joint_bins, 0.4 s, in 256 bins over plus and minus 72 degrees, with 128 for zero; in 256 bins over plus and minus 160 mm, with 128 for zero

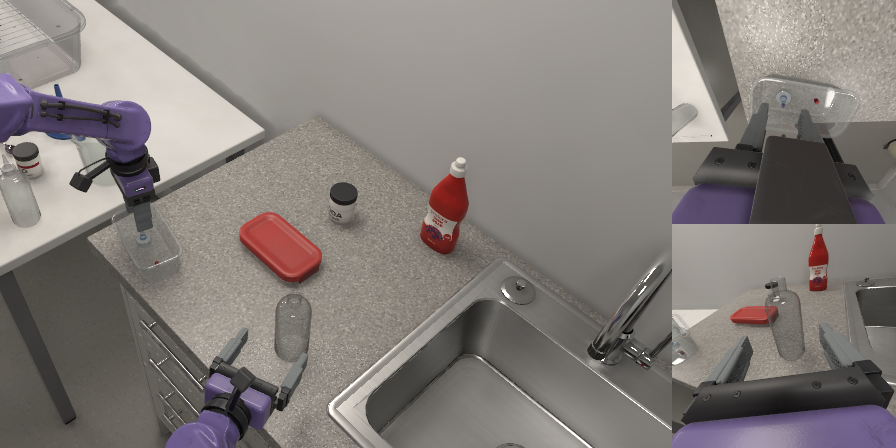R joints 106 49 43 128 -44 68 105, 541 -113 92, 91 37 -17, 37 -93 0, 94. L joints 138 -9 -12 90 36 -60 -13, 552 273 85, 0 0 -100, -22 -97 0, 44. Torso joints 780. Camera 175 -523 975, 52 44 -73, 71 -70 8

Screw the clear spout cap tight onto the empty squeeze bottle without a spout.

124 118 133 113 132 120 136 255 121 129 129 127 127 136 125 118 128
